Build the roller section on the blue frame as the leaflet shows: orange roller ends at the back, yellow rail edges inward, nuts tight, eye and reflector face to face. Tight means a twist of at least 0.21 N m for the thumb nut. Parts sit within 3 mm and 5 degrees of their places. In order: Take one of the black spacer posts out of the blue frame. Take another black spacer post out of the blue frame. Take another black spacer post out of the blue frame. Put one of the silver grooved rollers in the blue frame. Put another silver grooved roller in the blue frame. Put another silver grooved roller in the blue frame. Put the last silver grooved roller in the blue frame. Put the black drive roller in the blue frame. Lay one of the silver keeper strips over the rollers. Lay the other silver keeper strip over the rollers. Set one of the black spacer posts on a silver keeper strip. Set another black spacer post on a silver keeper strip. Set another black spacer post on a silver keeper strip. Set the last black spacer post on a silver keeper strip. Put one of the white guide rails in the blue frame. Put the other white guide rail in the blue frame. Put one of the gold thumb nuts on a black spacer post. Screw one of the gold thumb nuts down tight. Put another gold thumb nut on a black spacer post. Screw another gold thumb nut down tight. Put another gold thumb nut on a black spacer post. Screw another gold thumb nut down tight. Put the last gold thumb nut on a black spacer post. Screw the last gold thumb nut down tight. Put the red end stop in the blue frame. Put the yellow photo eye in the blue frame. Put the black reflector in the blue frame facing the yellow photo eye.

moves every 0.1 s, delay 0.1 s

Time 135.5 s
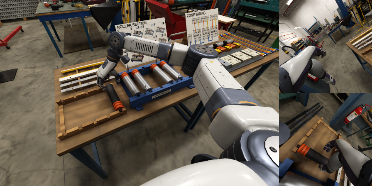C546 R463606364513599506411515456055t515512624i524582625m506581626r490540566l479539560e553558346 L367542273482591538541542419096t515512623i521394624m504394625r487393622l472396602e375550164

R501528498
R503520500
R502514500
R501507501
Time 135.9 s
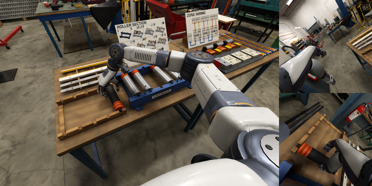C547 R462616363513599506411514456055t515512624i524582625m506581626r490540566l479539560e552564345 L367541273482591538541542419096t515512623i521394624m504394625r487393622l472396602e375550164

hold
hold
hold
R500505501
R500510502500499500500t500501500i500499500
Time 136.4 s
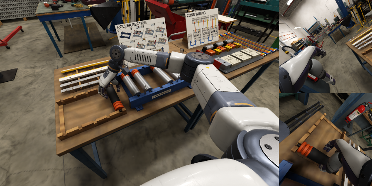C546 R462617363512599506411514456055t515512624i524582625m506581626r490540566l479539560e552565345 L367541273482591538541542419096t515512623i521394624m504394625r487393622l472396602e375550164

R500514502e498503500
R501514502
R501514502
R502513501
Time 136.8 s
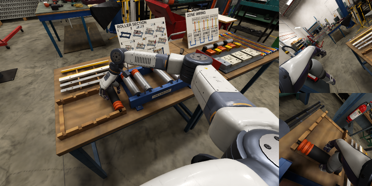C547 R463622364512599506412514455054t515513624i524581625m506581626r490540566l479539560e552566345 L367541273482591538541542419096t515512623i521394624m504394625r487393622l472396602e375550164

R502509500
hold
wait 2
Rt500505500i500495500m500494499
hold
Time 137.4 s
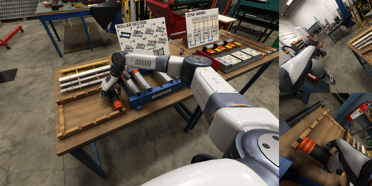C546 R463625364512599506412514455053t515513624i524581625m506581626r490540566l479539560e552568345 L367541273482591538541542419096t515512623i521394624m504394625r487393622l472396602e375550165

Rt500505500i500495500
Rt500504500i500501500m500501500
Rt500499500i500501500m500501500
Rt501511499i499494500m500494499r500500499l500500499
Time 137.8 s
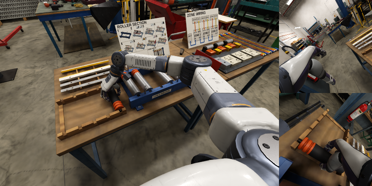C546 R463625364512599506412514455046t515517624i524578625m506578625r490540566l479539560e552568345 L367541273482591538541542419096t515512623i521394624m504394625r487393622l472396602e375550165

Rt502524495i499486498m500486497r500500497l500500497
Rt503534489i498481496m499481494
Rt503533490r500500497
Rt503534489i498481496m499481494r500500497l501501498
Rl501501498
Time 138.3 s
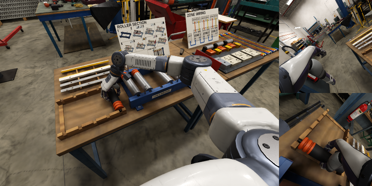C546 R463625364512599506412514455041t515520624i523576625m506576625r490540563l479539557e552568345 L367541273482591538541542419096t515512623i521394624m504394625r487393622l472396602e375550165

Rr500500497l501501498
Rr500500497l500500498
R500499501
R499496500r500501497l500500498
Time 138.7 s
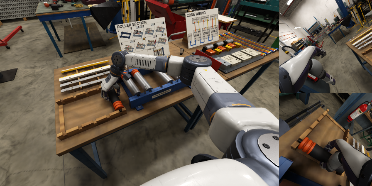C546 R463625364512599506412514455041t515520624i523576625m506576625r490540560l479540554e552568345 L367541273482591538541542419096t515512623i521394624m504394625r487393622l472396602e375550165

R498493500
R498489500
R498484500r499501499l500501499
R498474499
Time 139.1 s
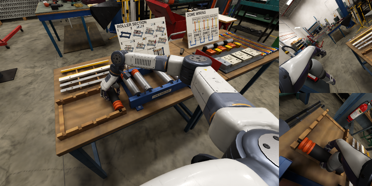C547 R463624364513599506412514455041t515520624i523576625m506576625r491541557l479540552e552567344 L367541273482591538541542419096t515512623i521394624m504394625r487393622l472396602e375550164

R498463498
R499457499r500501499l500501499
R501460499e502481502
R502474499
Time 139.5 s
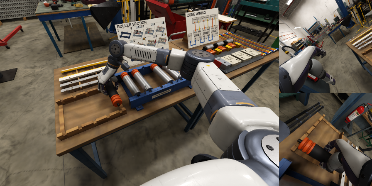C547 R462613364512599507412514455041t515520624i523576625m506576625r490542557l478541551e552563345 L367541273482591538541542419096t515512623i521394624m504394625r487393622l472396602e375550164

hold
hold
hold
hold
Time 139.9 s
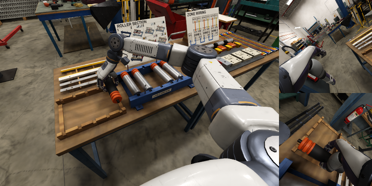C547 R463606364513599506412514455041t515520624i523576625m506576625r490542556l478542551e552559345 L367540273482591538541542419096t515512623i521394624m504394625r487393622l472396602e375550165

hold
hold
R500496498
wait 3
R500491499t503539485i498478494m499479493r500501500 Le503493495
R500486499500501500500t503540485
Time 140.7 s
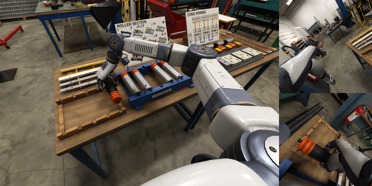C547 R463607364513599506412514455041t515520624i523576625m506576625r490542556l478542551e552559345 L367540273482591538541542419096t515512623i521394624m504394625r487393622l472396602e375550165

R501478499500502500500
R502473499500503500500
R504463501500505500500
R506459501500507500500
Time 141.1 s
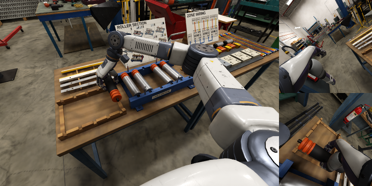C547 R463602364513599506411514457041t514520624i523576625m506576625r490543556l478542551e553557345 L367542273482591538541542419096t515512623i521394624m504394625r487393622l472396602e376550164

R510462502500511501500
R512469502500515501500
R514480503501518501500e522488497
R513489503501520501500 Le500500500
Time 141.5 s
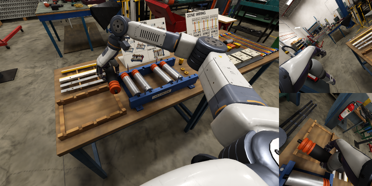C547 R467589365513599504405514470041t514520624i523576625m506576625r490543556l478542551e558551345 L367542273482591538541542419096t515512623i521394624m504394625r487393622l472396602e376550164

R513495503500520501500
R512496504500520501500e520495496
R512495504500519501500 Le499500501
R513495504501519501500e518493495
